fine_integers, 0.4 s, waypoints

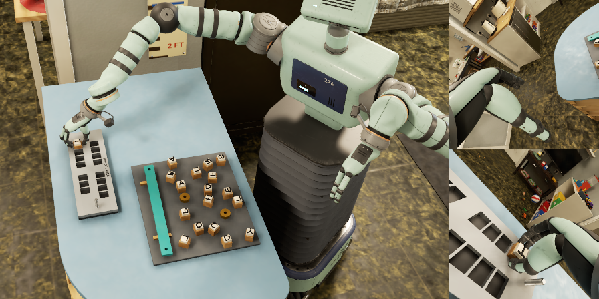R 639 -504 35, 0 0 -100, 83 -55 0, 27, tips 13 20 104, 18 59 105, 4 60 105. L 484 283 336, 0 0 -100, -100 0 0, 81, tips 13 10 103, 18 -89 104, 3 -90 105. Base. Camera 1359 541 1308, -57 -39 -72, -63 77 8
63937,-50439,3470,27682,14844,-6,2719,1299,1962,10435,1777,5923,10520,396,5958,10512,48385,28291,33600,22211,-22186,-13,8060,1269,1031,10332,1783,-8903,10426,344,-8952,10525,0,0,0

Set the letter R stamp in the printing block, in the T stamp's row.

63957,-50414,4443,27680,14844,-2,2782,1308,1921,10438,1774,5941,10518,398,5953,10511,48392,28305,33593,22215,-22191,1,8060,1269,1031,10332,1783,-8903,10426,344,-8952,10525,1,4,-2
